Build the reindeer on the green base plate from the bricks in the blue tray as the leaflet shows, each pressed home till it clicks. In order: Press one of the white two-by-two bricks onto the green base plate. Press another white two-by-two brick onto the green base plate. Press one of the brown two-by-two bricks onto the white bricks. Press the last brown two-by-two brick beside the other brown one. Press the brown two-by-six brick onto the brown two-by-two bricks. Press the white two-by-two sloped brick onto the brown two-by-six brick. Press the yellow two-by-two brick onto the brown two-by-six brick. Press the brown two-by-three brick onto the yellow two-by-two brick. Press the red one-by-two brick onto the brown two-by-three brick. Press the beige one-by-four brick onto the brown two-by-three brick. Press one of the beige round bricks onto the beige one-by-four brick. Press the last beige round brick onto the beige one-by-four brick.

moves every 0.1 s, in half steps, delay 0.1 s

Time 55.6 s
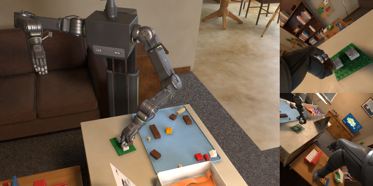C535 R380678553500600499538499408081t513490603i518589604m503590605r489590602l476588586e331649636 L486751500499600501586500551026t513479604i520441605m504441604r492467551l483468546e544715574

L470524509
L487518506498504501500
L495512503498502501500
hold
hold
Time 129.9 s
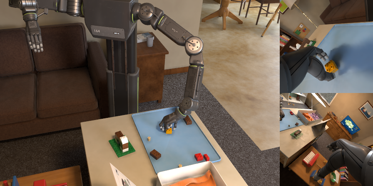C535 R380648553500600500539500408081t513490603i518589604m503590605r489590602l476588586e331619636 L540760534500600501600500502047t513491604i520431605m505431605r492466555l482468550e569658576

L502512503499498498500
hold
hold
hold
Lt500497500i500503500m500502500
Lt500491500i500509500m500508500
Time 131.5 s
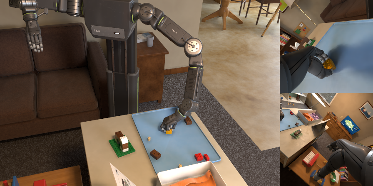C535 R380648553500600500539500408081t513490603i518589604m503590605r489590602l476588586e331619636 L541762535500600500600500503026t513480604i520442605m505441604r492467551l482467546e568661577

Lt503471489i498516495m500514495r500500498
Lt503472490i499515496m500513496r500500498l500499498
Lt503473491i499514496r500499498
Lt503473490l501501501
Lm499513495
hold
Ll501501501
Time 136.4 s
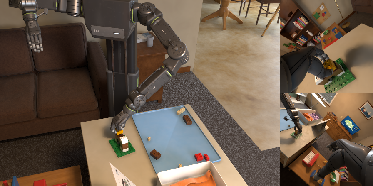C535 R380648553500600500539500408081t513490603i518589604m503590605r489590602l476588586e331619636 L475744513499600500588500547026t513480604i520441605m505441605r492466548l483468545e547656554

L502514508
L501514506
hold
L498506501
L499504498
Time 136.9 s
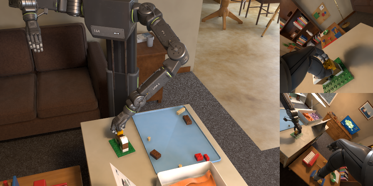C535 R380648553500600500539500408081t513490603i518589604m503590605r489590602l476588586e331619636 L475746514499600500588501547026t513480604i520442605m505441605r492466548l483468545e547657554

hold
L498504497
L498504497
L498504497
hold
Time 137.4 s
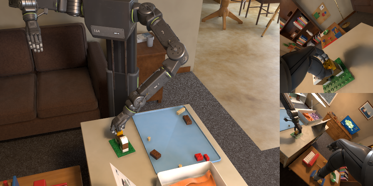C535 R380648553500600500539500408081t513490603i518589604m503590605r489590602l476588586e331619636 L474746513499600500588500547026t513480604i520442605m505441605r492466548l483468545e546657553

hold
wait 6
L498506501
L499508503
L499514503
L502518503
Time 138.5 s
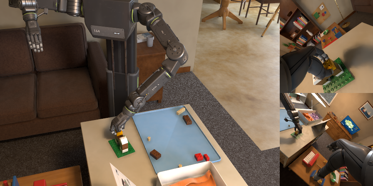C535 R380648553500600500539500408081t513490603i518589604m503590605r489590602l476588586e331619636 L474746513499600500588500547026t513480604i520442605m505441605r492466548l483468545e545657553

L501524502
L501526502
hold
hold
L502514503
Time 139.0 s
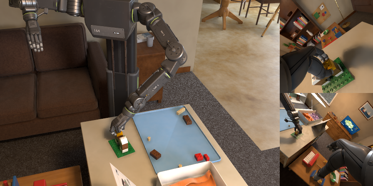C535 R380647553500600499539499408081t513490603i518589604m503590605r489590602l476588586e331619636 L474747513499600500588501548026t513481604i520442605m505442604r492466548l483468545e544658553

L501508502
hold
hold
L502508503
hold
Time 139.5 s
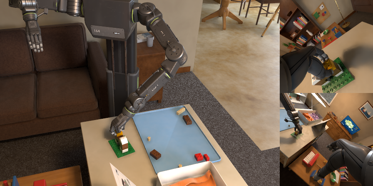C535 R380648553500600500539500408081t513490603i518589604m503590605r489590602l476588586e331619636 L474747513499600500588501548026t513481604i520443605m505442604r492466548l483468545e544658553

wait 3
L501506502t501485496i499507498m500506498l499500500
L501502502t500501500i500501500m500501500l500500501
Li500499500m500499500l501500500
L501498502t500501500i500498500m500498500l501500500
L501486502t500501500i500498500m500498500
L499472503t500502500i500497500m500497500
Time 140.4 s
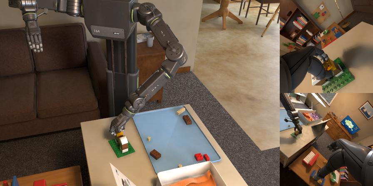C535 R380648553500600500539500408081t513490603i518589604m503590605r489590602l476588586e331619636 L474747513499600500588500547030t513483604i520441605m505441604r492466548l483468545e545658553

L499460503t500508499i500492500m500492500r500500502l500500501
L499460503t500506500m500493501r500501505l500500503
L501472502l500500502
L501486502
Lr500500502l500500501
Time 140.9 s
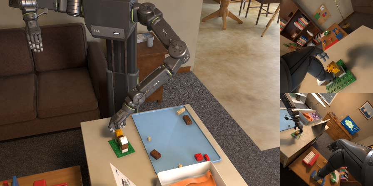C535 R380648553500600500539500408081t513490603i518589604m503590605r489590602l476588586e331619636 L474740513499600500588501547045t512490604i520433605m505433605r492467552l482468548e548655554

Lt500499500
hold
Lr500500501l500499501
L502500503
R501508502 Lr500500501
R501514502e501510497 L501500502l500499501e502498496
R502522503e501520497 Le505504497
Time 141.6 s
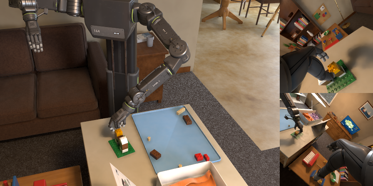C535 R380648553500600500539500408081t513490603i518589604m503590605r489590602l476588586e331619636 L474740513499600500588500547044t512489604i520432605m505432605r492467555l482468549e548654554

R502530503e501530497 Le510510496
R501536502e501534497 Le512514500
R501542502e501540497 Le514518501
R501546502e500544496 L499498503e515520502
R502552503e501548497 Le515522502
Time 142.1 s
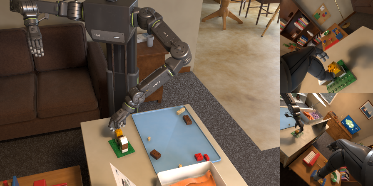C535 R380655553500600500539500408081t513490603i518589604m503590605r489590602l476588586e331625636 L474740513499600500588500547044t512489604i520432605m505432605r492467555l482467550e550657554

R501554502e501550497 Le515524502
R501558502e501554497 Le515526502
R501556502e501556497 Le515528502
R501556502e501554497 Le514528503
R502552503e501550497 L501502502e512526504
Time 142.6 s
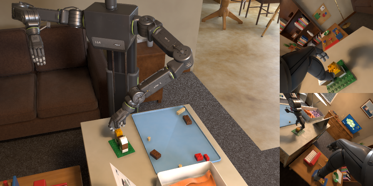C535 R380666553500600500539500408081t513490603i518589604m503590605r489590602l476588586e331636636 L474739513499600500588500547044t512489604i520432605m505432605r492467555l482467550e554662554

R502548503e501546497 Le509524504
R500544504e501540497 Le508522502
R499540503e501536497 Le507520503
R501532502e501528497 Le505516501
R501524502e501520495 L501504502
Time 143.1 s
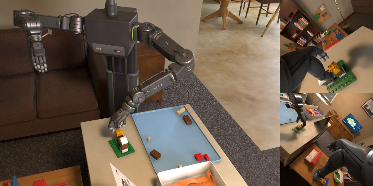C535 R380675553500600500539500408081t513490603i518589604m503590605r489590602l476588586e331646636 L474739513499600500588501547044t512489604i520432605m505432605r492467555l482467550e556668555

R501516502
hold
hold
hold
L520498495500496500500
L545494482500492500500
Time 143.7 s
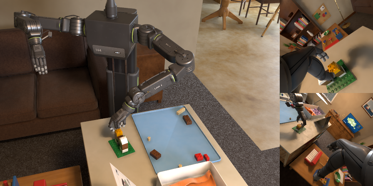C535 R380677553500600500539500408081t513490603i518589604m503590605r489590602l476588586e331649636 L474740513499600500588500547044t512489604i520432605m505432605r492467555l482467550e556669555

L577500465500488500500
L600510453500484500500
L616524445499482498500
L624532443499480498500
L627536439499480498500
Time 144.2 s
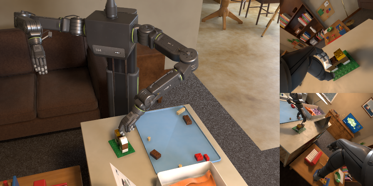C535 R380677553500600500539499408081t513490603i518589604m503590605r489590602l476588586e331649636 L489740506499600501584500555044t512489604i520432605m505432605r492467555l482467550e562669560

L628538438499480498500
L627538439499480498500
L618538444499482498500
L591538456499486498500
L559540471
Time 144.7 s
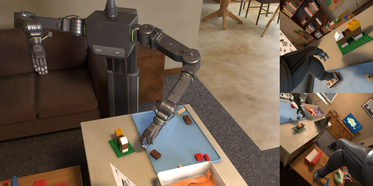C535 R380677553500600500539500408081t513490603i518589604m503590605r489590602l476588586e331649636 L515748493500600501575500566044t512489604i520432605m505432605r492467555l482467550e566672565

L531532486
L516524492499498498500
hold
L503506501
hold
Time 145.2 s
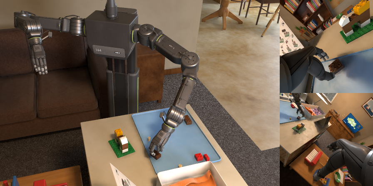C535 R380678553500600500539500408081t513490603i518589604m503590605r489590602l476588586e331649636 L523754488500600500573499569044t512489604i520432605m505432605r492467555l482467550e564676564

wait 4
L500500500
L498500501
hold
hold
hold
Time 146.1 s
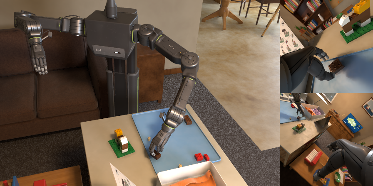C535 R380678553500600500539500408081t513490603i518589604m503590605r489590602l476588586e331649636 L523754488501600500573499569044t512489604i520432605m505432605r492467555l482467550e564676564

L498516501e493502493
L497532499e488510491
L497542499e484516489
L497540499
L497530502
L499520503
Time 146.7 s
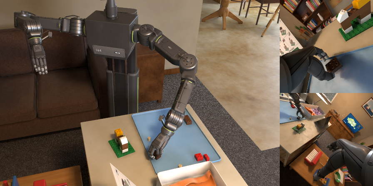C535 R380678553500600500539500408081t513490603i518589604m503590605r489590602l476588586e331649636 L522759488500600500573499569044t512489604i520432605m505432605r492467555l482467550e562678562

L499510503498500501500
hold
hold
hold
L502502503500498500500t500497500i500503500m500503500
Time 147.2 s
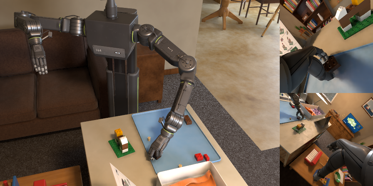C535 R380677553500600500539500408081t513490603i518589604m503590605r489590602l476588586e331649636 L522762488500600500573500569044t512489604i520432605m505432605r492467555l482467550e561680562

Lt500491500i500508500m500508500
Lt500494500i500507500m500507500
Lt501491499i499504500m500504499l500500499
Lt500499500i500501500m500501500l500501500
Lt500502500i500504500m500504500
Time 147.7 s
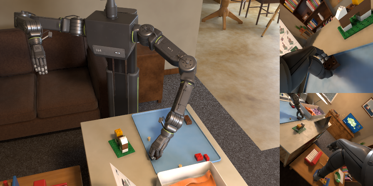C535 R380678553500600500539500408081t513490603i518589604m503590605r489590602l476588586e331649636 L522762488500600500572500569030t513482604i520439605m505439605r492467555l482467550e561679562

Lt500494499m500504499
Lt502480495i499509498m500508497r500500498l501499498
Lt503468488i498512496m500511495l501500498
Lt503469488i498514496m500512495r500500497l501500498
Lt503471489m499513495l501501497
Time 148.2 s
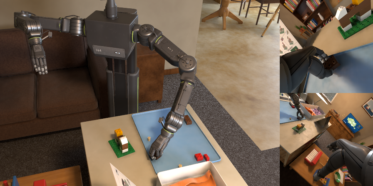C535 R380678553500600500539500408081t513490603i518589604m503590605r489590602l476588586e331649636 L522762488500600500572500569026t513479604i520441605m505441605r492467553l483467548e561679562

hold
hold
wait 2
L501502502
hold
hold
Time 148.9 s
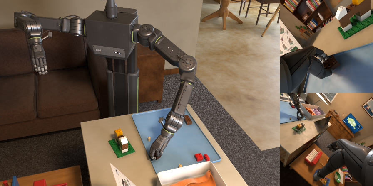C535 R380678553500600500539500408081t513490603i518589604m503590605r489590602l476588586e331649636 L522762488500600500572500569026t513479604i520441605m504441605r492467552l483468546e561679562

hold
hold
L499478503
L496452505
L475428513500504500500
L450418526500510500500
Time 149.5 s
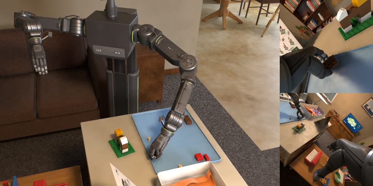C535 R380678553500600500539500408081t513490603i518589604m503590605r489590602l476588586e331649636 L522759489500600500572500569026t513479604i520441605m504441605r492467552l483468546e562678563

L419428540498516501500
L396442552498518501500e505464497
L384452559501520502500e495470489
L379454562501522502500e490472483
L379450562501524502500
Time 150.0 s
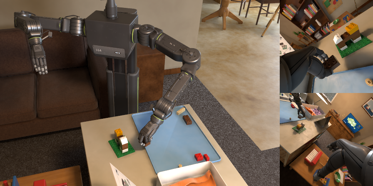C535 R380678553500600500539500408081t513490603i518589604m503590605r489590602l476588586e331649636 L506745496500600499578501562026t513479604i520441605m504441605r492467552l483468546e565670564

L380450564499524503500
L382460563499522503500
L388480559501520502500
L415502545501516502500
L444520532
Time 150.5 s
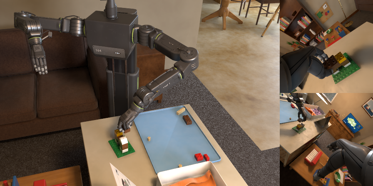C535 R380677553500600500539500408081t513490603i518589604m503590605r489590602l476588586e331649636 L482736509499600499587501549026t513479604i520441605m504441605r492467552l483468546e561667559

L471524518
L486520511
L494512506
L498506504500502500500
hold
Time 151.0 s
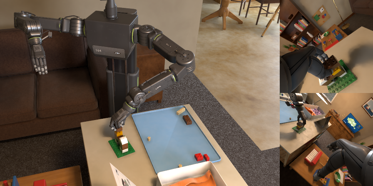C535 R380678553500600500539500408081t513490603i518589604m503590605r489590602l476588586e331649636 L474739513498600500589502545026t513479604i520441605m504441605r492467552l483468546e557669556

hold
hold
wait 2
L500506500
L501510497501500502500
L500514496
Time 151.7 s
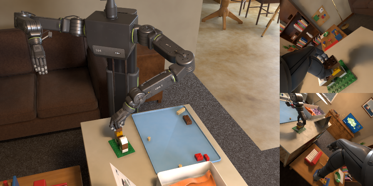C535 R380678553500600500539500408081t513490603i518589604m503590605r489590602l476588586e331649636 L474740513499600500590501544026t513479604i520441605m504441605r492467552l483468546e557669556

L499512498
hold
L500504504
L503502505
hold
